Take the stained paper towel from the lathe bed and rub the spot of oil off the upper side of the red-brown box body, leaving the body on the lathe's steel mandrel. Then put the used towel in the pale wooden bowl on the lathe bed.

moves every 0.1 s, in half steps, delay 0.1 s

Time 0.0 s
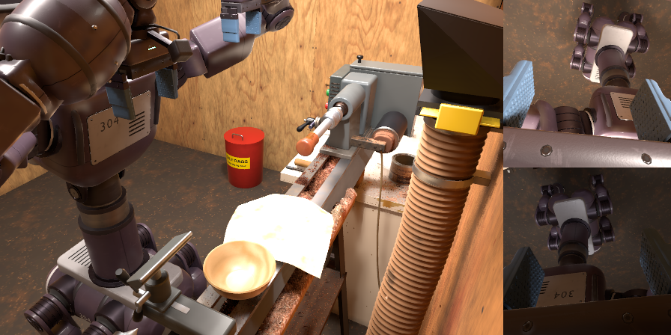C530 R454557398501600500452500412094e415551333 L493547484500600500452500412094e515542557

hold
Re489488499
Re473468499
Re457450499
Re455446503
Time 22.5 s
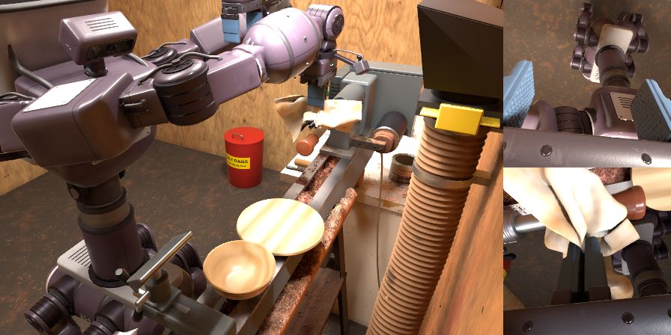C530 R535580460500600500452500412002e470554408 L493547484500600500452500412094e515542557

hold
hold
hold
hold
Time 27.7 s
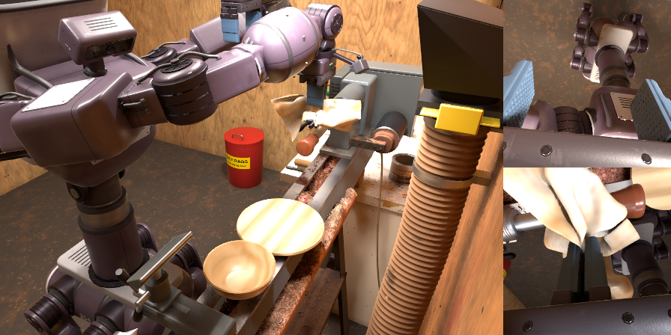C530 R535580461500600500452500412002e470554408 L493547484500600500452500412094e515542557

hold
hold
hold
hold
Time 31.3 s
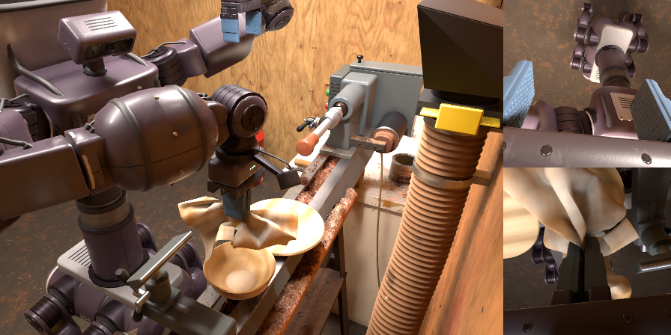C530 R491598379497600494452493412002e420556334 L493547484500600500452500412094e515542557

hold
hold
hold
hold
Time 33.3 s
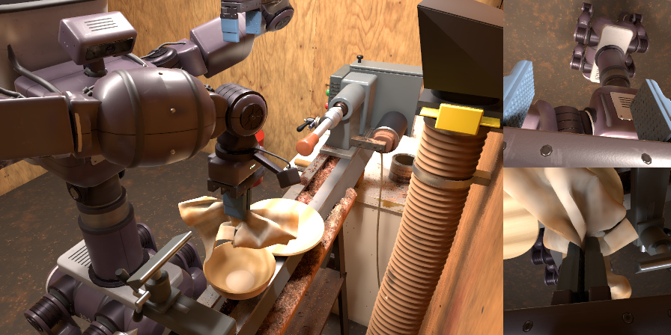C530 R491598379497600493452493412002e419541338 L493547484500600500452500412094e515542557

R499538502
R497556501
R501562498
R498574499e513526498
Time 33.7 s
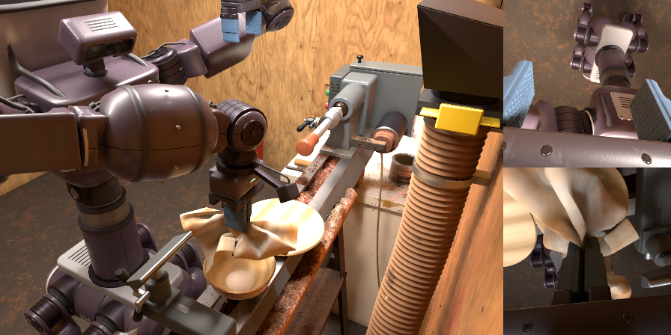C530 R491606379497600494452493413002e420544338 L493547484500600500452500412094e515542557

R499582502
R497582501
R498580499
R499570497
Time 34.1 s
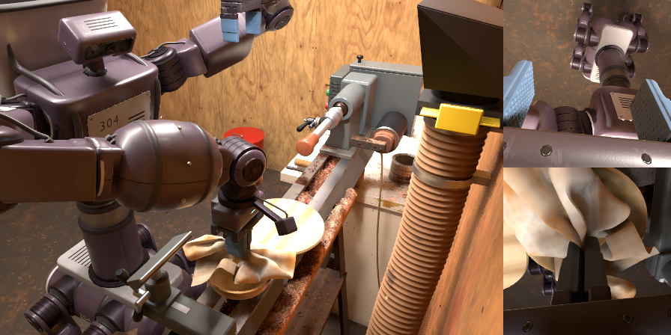C530 R491622379497600494452493413002e423550337 L493547484500600500452500412094e515542557

R499562502
R499548502
R500540500
R501530498
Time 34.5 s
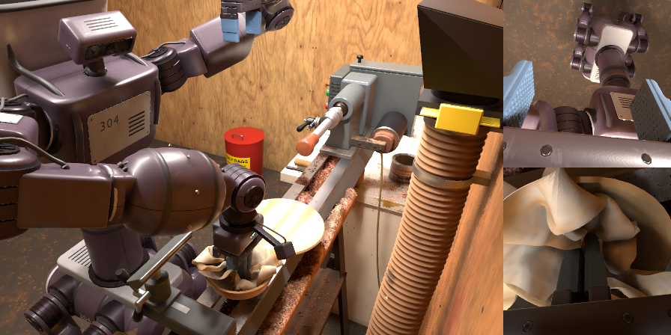C530 R491634379497600494452493413002e425557336 L493547484500600500452500412094e515542557

R500520500
R499510502
hold
hold
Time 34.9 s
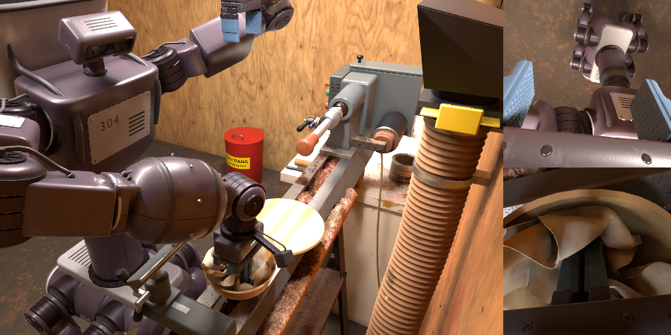C530 R491637379497600494452493413002e426560336 L493547484500600500452500412094e515542557

hold
R500502500500500500530
hold
hold
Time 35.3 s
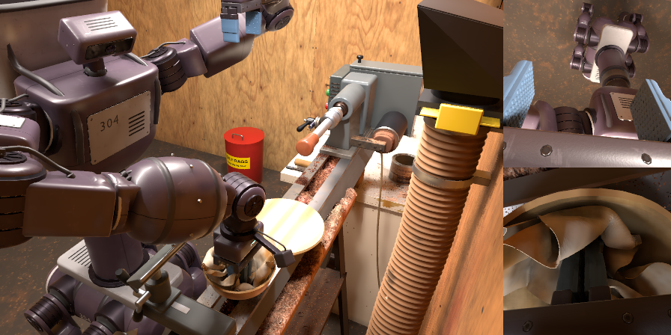C530 R491637379497600494452493413004e426560336 L493547484500600500452500412094e515542557

hold
hold
hold
hold
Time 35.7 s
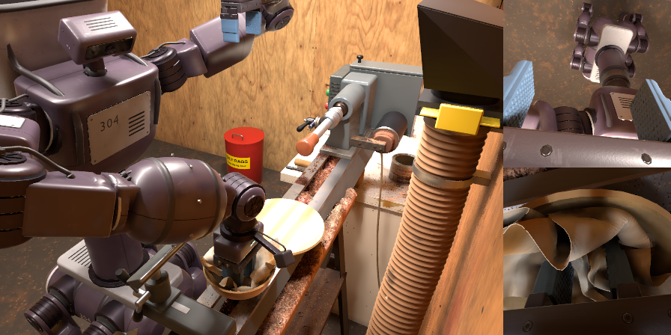C530 R491637379497600494452493413032e426560336 L493547484500600500452500412094e515542557

hold
hold
hold
hold
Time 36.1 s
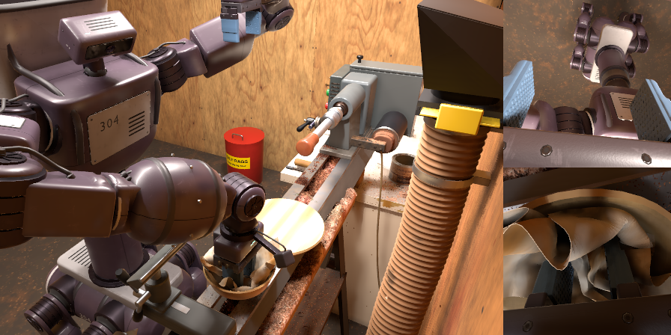C530 R491637379497600494452493413032e426560336 L493547484500600500452500412094e515542557

hold
hold
hold
hold
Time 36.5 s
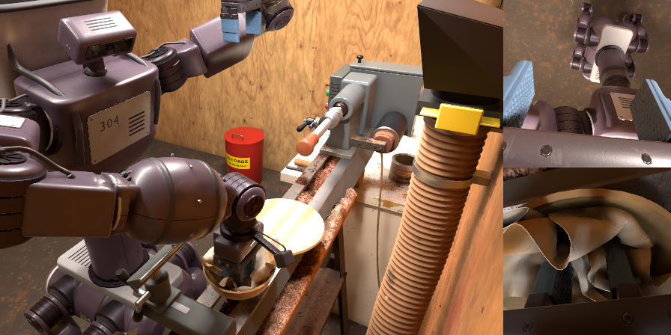C530 R491637379497600494452493413032e426560336 L493547484500600500452500412094e515542557

hold
hold
hold
hold
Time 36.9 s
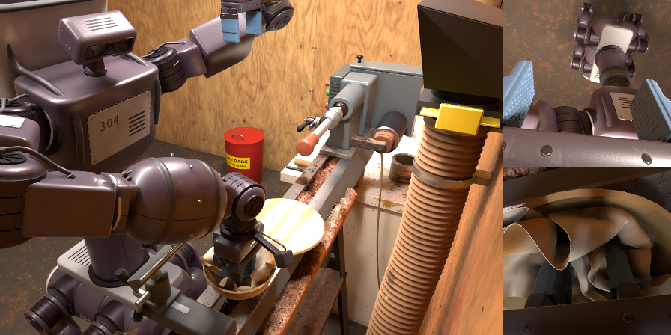C530 R491637379497600494452493413032e426560336 L493547484500600500452500412094e515542557

hold
hold
hold
hold
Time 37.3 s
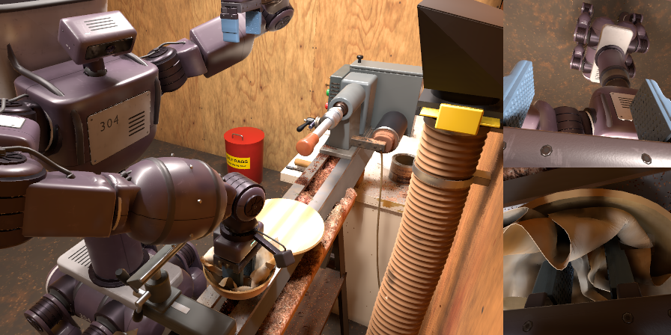C530 R491637379497600494452493413032e426560336 L493547484500600500452500412094e515542557

hold
hold
hold
hold
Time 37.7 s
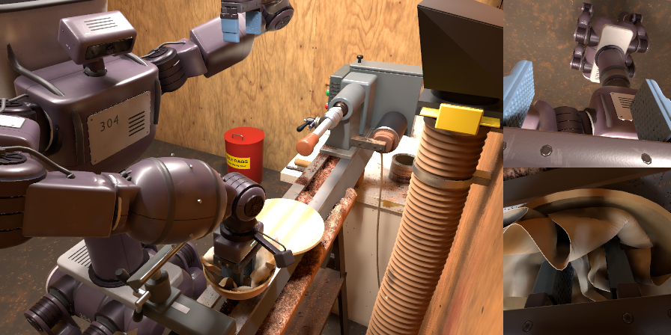C530 R491637379497600494452493413032e426560336 L493547484500600500452500412094e515542557

hold
hold
hold
hold
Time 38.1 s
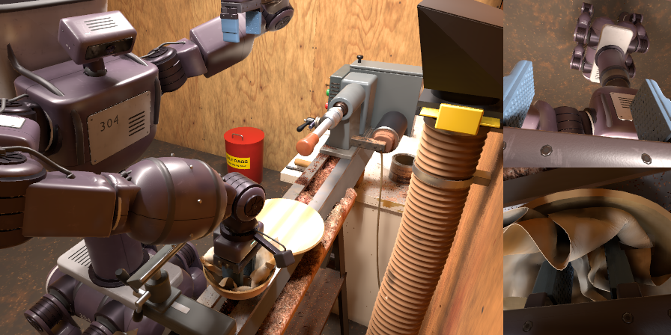C530 R491637379497600494452493413032e426560336 L493547484500600500452500412094e515542557

hold
hold
hold
hold
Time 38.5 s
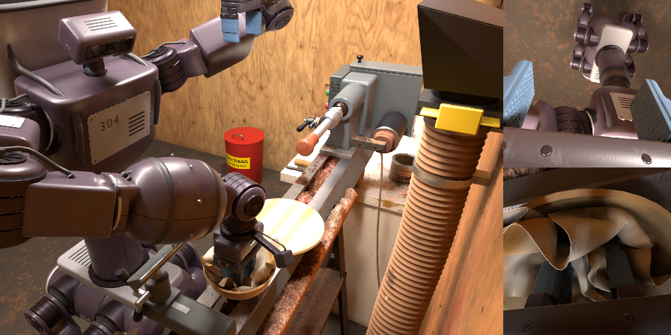C530 R491637379497600494452493413032e426560336 L493547484500600500452500412094e515542557

hold
hold
hold
hold
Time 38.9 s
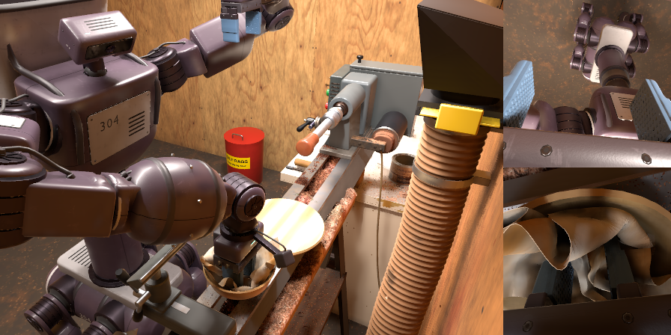C530 R491637379497600494452493413032e426560336 L493547484500600500452500412094e515542557

hold
hold
hold
hold
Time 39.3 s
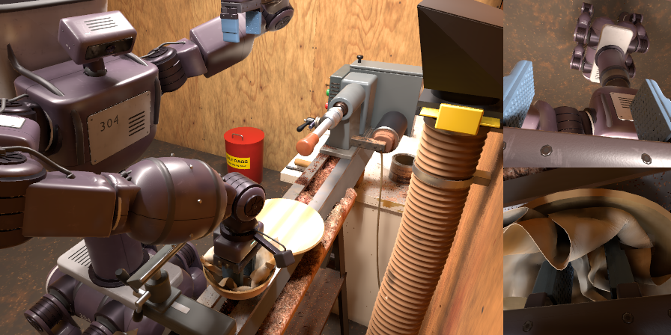C530 R491637379497600494452493413032e426560336 L493547484500600500452500412094e515542557

hold
hold
hold
hold
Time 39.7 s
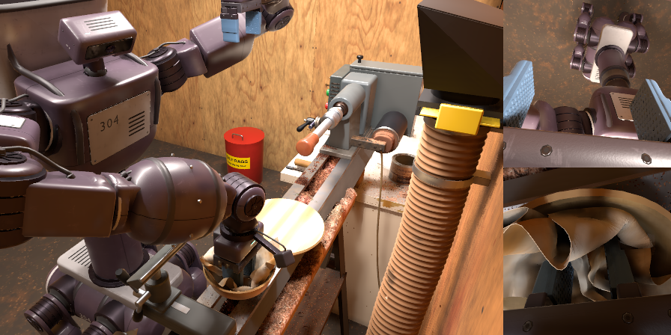C530 R491637379497600494452493413032e426560336 L493547484500600500452500412094e515542557

hold
hold
hold
R500500500
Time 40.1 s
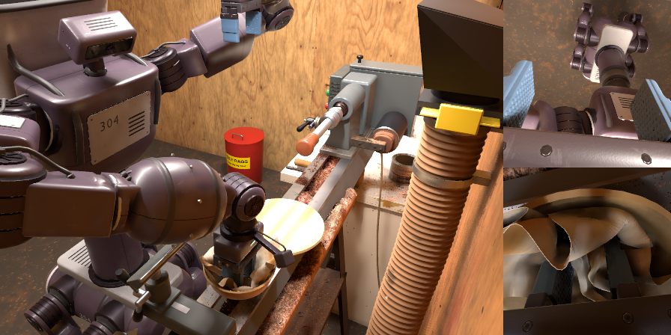C530 R491637379497600494452493413032e426560336 L493547484500600500452500412094e515542557

R500488500
R500470500e496478503
R500446500
R500428500500500500540
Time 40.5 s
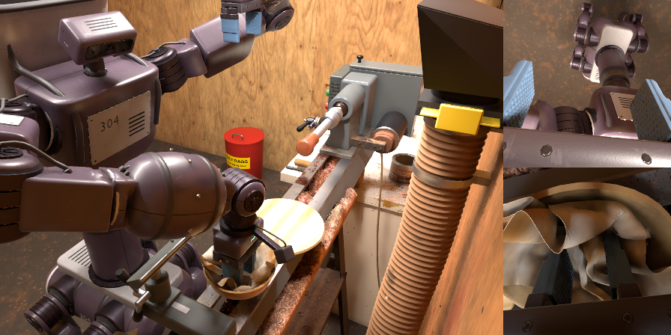C530 R491633379497600494452493413032e425558336 L493547484500600500452500412094e515542557

R500406500500500500540
R502392501500500500540
R504384509499500502540e485444510
R506384517501500503540e495444518
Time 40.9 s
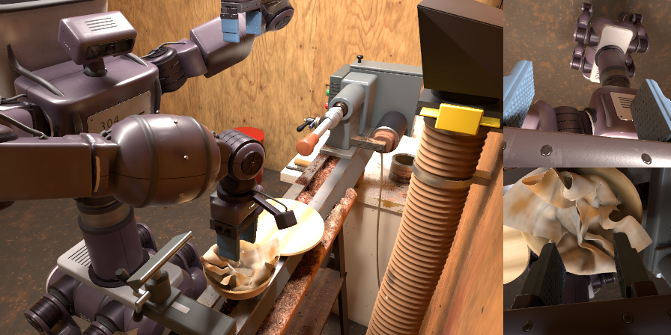C530 R491614379497600493452493413055e422550337 L493547484500600500452500412094e515542557

R511396534502500501532e505450523
R516412545e515460527
R515434552
R513454546
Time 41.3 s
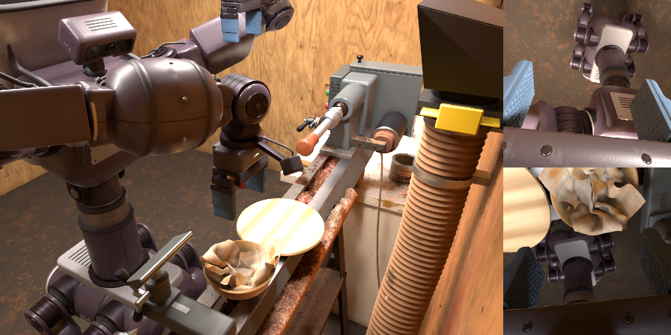C530 R493594386497600494452493412094e422540341 L493547484500600500452500412094e515542557

R510478528
R506492510
hold
hold
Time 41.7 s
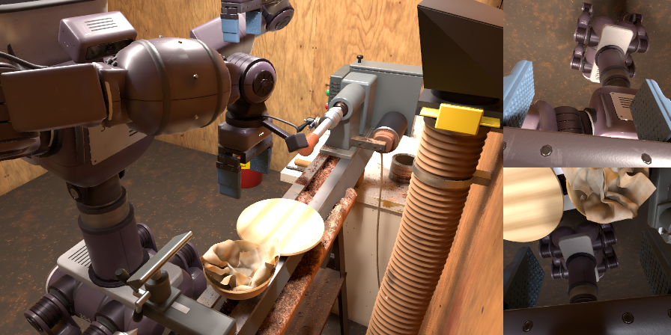C530 R495590391497600494452493412094e426537344 L493547484500600500452500412094e515542557

hold
hold
hold
hold
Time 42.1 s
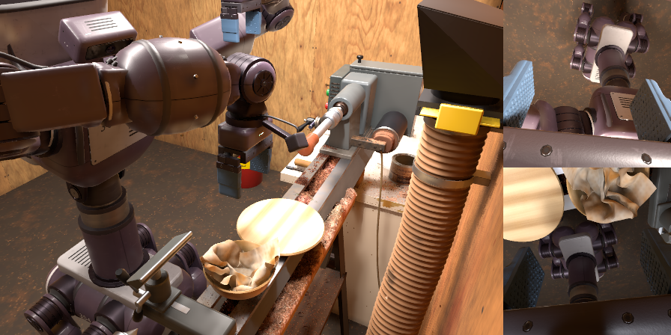C530 R495590391497600494452493412094e426537344 L493547484500600500452500412094e515542557

hold
hold
hold
hold
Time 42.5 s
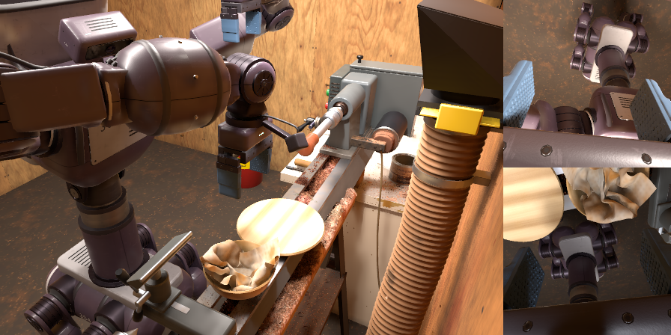C530 R495590391497600494452493412094e426537344 L493547484500600500452500412094e515542557

hold
hold
hold
hold
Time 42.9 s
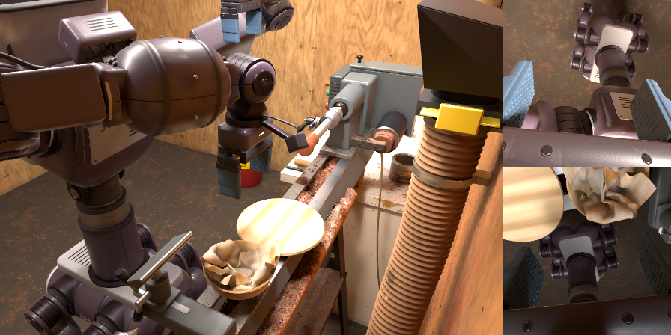C530 R495590391497600494452493412094e426537344 L493547484500600500452500412094e515542557

hold
hold
hold
hold
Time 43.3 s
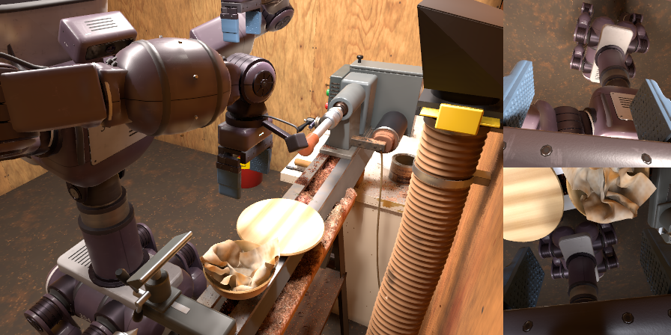C530 R495590391497600494452493412094e426537344 L493547484500600500452500412094e515542557

done
